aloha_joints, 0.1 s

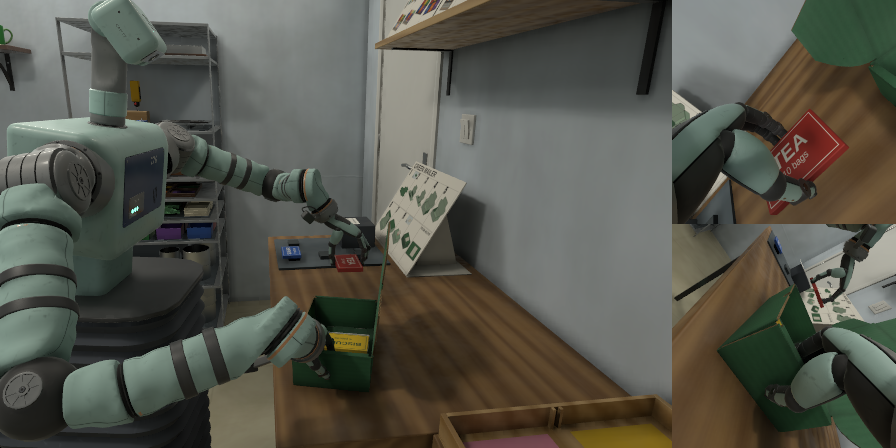R joints 20 45 -11 103 107 -74 -50, 477 -219 837, 33 21 -92, 10 96 26, 7, tips 12 29 104, 17 49 105, 4 50 105. L joints 61 44 -52 113 72 -115 113, 517 118 908, 0 1 -100, -99 -11 0, 53, tips 13 -7 105, 18 -72 106, 4 -72 105. Torso joints 230. Camera 490 -896 1276, 0 96 -27, 100 1 2
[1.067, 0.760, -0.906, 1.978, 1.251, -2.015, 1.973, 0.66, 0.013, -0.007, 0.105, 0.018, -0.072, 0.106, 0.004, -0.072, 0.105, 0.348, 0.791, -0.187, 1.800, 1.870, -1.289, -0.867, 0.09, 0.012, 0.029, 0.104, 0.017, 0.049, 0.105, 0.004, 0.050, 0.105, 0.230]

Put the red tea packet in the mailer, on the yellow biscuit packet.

[1.109, 0.672, -0.933, 1.945, 1.250, -2.025, 1.971, 0.48, 0.014, -0.022, 0.104, 0.017, -0.064, 0.105, 0.003, -0.066, 0.105, 0.347, 0.791, -0.187, 1.800, 1.871, -1.289, -0.868, 0.00, 0.013, 0.032, 0.103, 0.017, 0.048, 0.104, 0.004, 0.048, 0.104, 0.230]
